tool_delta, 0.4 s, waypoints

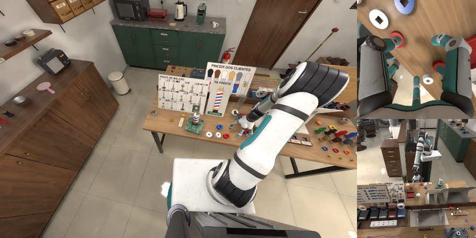R 457 803 425, -9 100 0, 98 9 -17, 106, tips 0 -61 147, 58 -19 147, 36 49 147, -36 50 147, -58 -19 146. Base. Camera 888, 0 84 54, 100 0 0

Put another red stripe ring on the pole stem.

R530565521504502503499t500501500i499500500m499499500r500499500l500500500 B500500500
